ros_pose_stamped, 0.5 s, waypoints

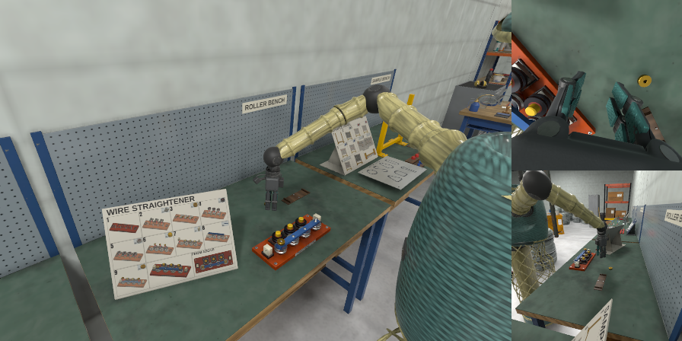R 702 -360 94, -1 0 -100, 35 -94 -1, 49. Base. Camera 290 603 808, 41 -79 -46, -88 -47 2
pose: {position: {x: 0.7025, y: -0.3601, z: 0.0943}, orientation: {x: -0.984, y: -0.175, z: 0.005, w: 0.002}}
gripper: {position: 0.0486}
base: {forward: 0.0000, left: 0.0000, turn_left: 0.000}

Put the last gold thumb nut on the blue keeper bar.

pose: {position: {x: 0.7597, y: -0.4429, z: 0.0755}, orientation: {x: -0.849, y: -0.528, z: 0.002, w: 0.000}}
base: {forward: 0.0000, left: 0.0001, turn_left: 0.000}
